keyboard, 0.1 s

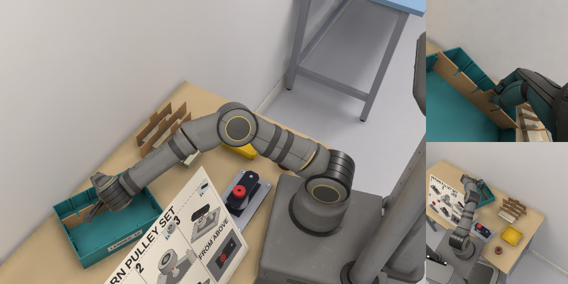R -281 1036 668, -3 99 14, -53 -13 84, 0, tips 12 33 104, 17 41 105, 2 43 104. Base. Camera 1981, 1 77 64, 100 -1 0

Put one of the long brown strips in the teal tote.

> d1 f2
